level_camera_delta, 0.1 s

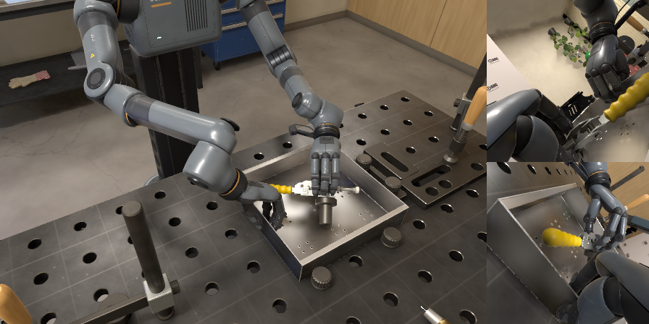R 44 651 511, 16 95 -27, 87 -1 50, 0, tips 17 40 123, 24 53 125, 6 54 125, -13 54 121. L 178 627 594, -5 72 -70, 16 69 70, 15, tips 15 -32 123, 25 -61 125, 6 -66 123, -14 -62 120. Camera 691, 0 67 74, 100 0 0

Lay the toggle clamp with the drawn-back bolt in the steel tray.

R499499500500500500500t507534481i498476488m500491495r501493497 L500507506506500500517t501511500i501488500m500487501r499490500
